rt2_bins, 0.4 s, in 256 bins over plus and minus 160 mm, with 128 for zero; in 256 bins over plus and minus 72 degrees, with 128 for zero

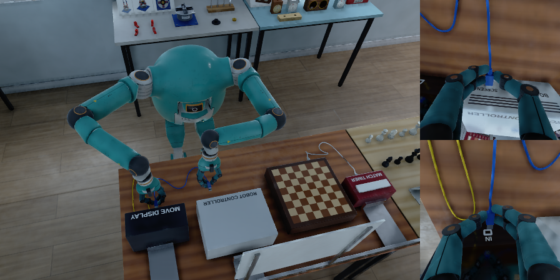R 562 -246 69, 10 11 -99, -10 99 10, 7, tips 0 -12 145, 12 10 146, -12 13 147. L 534 -17 91, 20 -5 -98, -2 100 -6, 7, tips 0 13 145, 12 -8 146, -12 -13 146. Base. Camera 1153 -179 1178, -60 16 -78, 22 97 2

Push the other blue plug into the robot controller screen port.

0 129 130 109 129 130 129 255 128 128 128 128 128 128 128 128 128 129 122 97 129 130 128 255 128 128 128 128 128 128 128 128 128 128 128 128
